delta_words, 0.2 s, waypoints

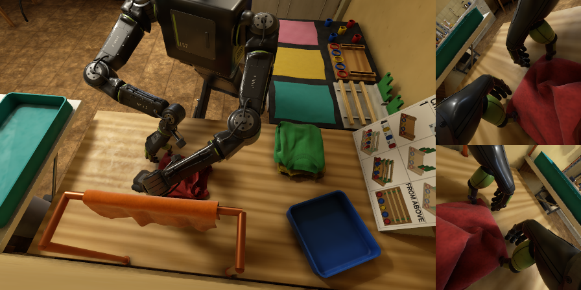R -223 784 417, 6 100 3, -90 7 -44, 40, tips 15 19 124, 21 74 125, 4 74 125, -13 75 122, -28 77 109. L -238 784 288, 6 100 -3, 84 -6 -54, 40, tips 15 -20 125, 21 -74 126, 4 -75 126, -13 -75 122, -27 -77 110. Base. Camera 812, 0 86 52, 100 0 0

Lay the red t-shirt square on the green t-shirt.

R down 3 open 1t500501500i500500500m500500500r500500500l500500500 L down 3 near 1 close 1t500500500i500500500m500500500r500500500l500501499
